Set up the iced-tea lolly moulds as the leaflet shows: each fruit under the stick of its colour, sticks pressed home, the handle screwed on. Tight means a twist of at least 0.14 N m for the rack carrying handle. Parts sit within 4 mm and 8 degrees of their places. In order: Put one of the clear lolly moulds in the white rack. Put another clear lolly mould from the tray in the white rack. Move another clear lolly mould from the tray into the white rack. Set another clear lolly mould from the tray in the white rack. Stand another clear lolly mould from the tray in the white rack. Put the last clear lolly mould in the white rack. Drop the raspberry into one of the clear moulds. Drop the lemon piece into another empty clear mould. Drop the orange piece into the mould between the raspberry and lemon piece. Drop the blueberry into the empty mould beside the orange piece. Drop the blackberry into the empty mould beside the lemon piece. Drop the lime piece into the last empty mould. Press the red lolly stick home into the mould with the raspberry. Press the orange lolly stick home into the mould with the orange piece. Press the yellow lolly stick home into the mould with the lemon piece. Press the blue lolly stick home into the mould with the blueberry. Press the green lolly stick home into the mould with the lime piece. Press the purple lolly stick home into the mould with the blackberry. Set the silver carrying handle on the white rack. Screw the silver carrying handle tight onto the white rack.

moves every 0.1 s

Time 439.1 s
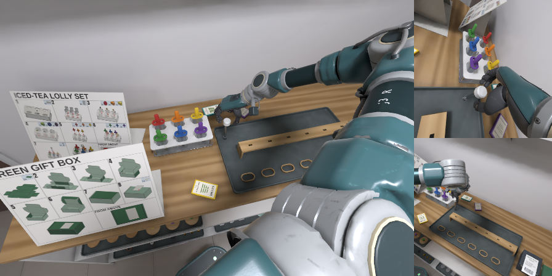C555 R520644372500600500405500530046t515516625i523577625m506577625r490540566l478539560e583543320 E466554

hold
R498499497
hold
hold
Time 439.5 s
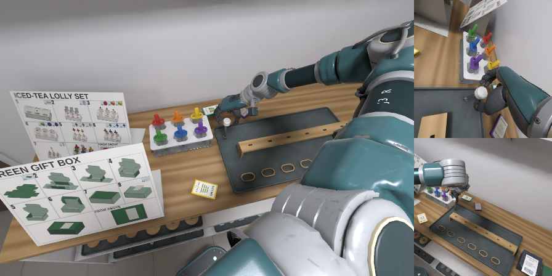C555 R519644372500600500405500530046t515516625i523577625m506577625r490540566l478539560e583542320 E466554

hold
Rt500504500i500498501m500498501
Rt500506500i500496501m500496501
Rt500506500i500495500m500495500
Rt500505500i500494500m500494500
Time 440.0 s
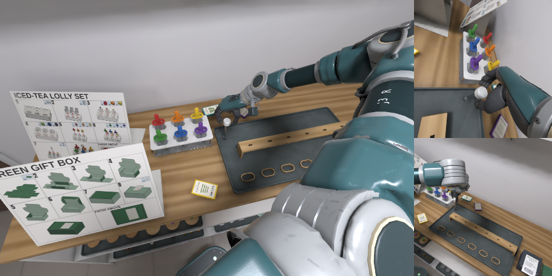C555 R519644372500600500405500530036t515522625i523573626m506573625r490540566l478539560e583542320 E466554

Rt500505500i500494500m500494500
Rt500504500i500495500m500495500
Rt500505500i500494500m500494500
Rt499500500i500494500m500499500
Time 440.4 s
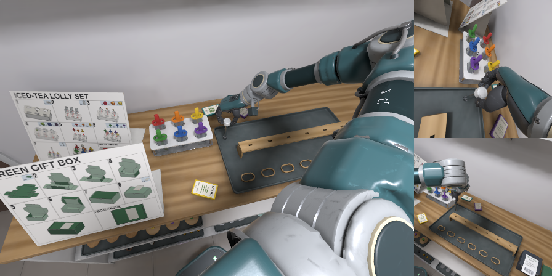C555 R519644372500600500405500530027t515525625i524567626m506567626r490540566l478539560e583542320 E466554

Ri500494500
Rt500508498i500497499m500496498
Rt502518496i499495498m500492497r500500497l501500497
Rt502517496i499496498
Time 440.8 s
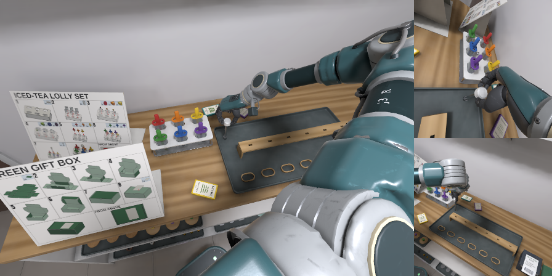C555 R519644372500600500405500530024t515527625i524565626m506567625r490540564l479539558e583542320 E466554

Rt502517495i499493497m500492497r500500497
R500498498t502518495i499492497m500491497r500500497l501500497
R500491497i499491498
R500483497r500500497
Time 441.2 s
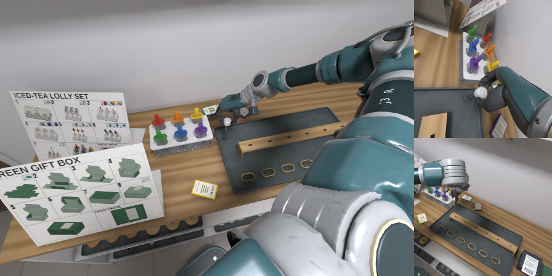C555 R519642372500600500405500530024t515527624i524565625m506567625r490540561l479539555e583542319 E466554

R500474497t502518495i498491498m499490497r500500497l500500498e511494490
R500470496t502520494i498490497m499490496l500500498
R500468497t502522493i498489497m500489496r500501497l500501498
R500468497t502523492i498489496m500488495
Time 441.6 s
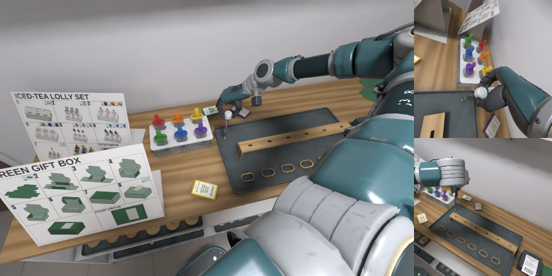C555 R519631372500600500405499530023t516527624i524565626m506566625r490540558l479540552e587539315 E466554

R499468499l500501499e504486492
R498468499r499501499l500501499e501484493
R498468499e501484493
R499469498
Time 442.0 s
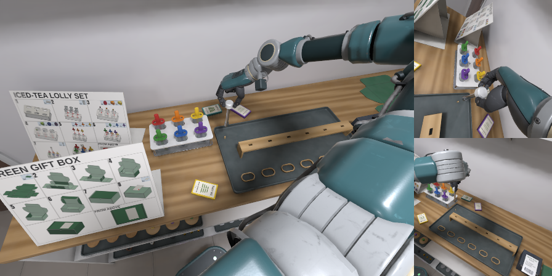C555 R519617372500600500405499530023t516528624i523565625m506566625r490541557l478541551e589531312 E466554

R500474498r500502499l500501499
R501482499
R501490499
hold
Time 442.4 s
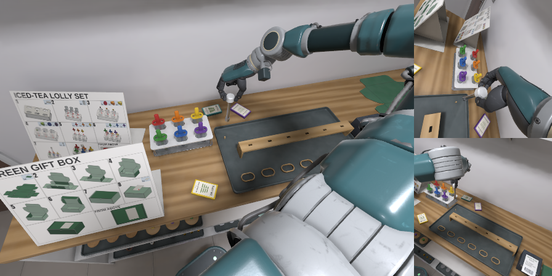C555 R519611372500600500405500530023t516528624i523565625m506566625r490543556l478542551e589528310 E466554

hold
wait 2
R501499498
R503498499
R506496501500499500500e509515497
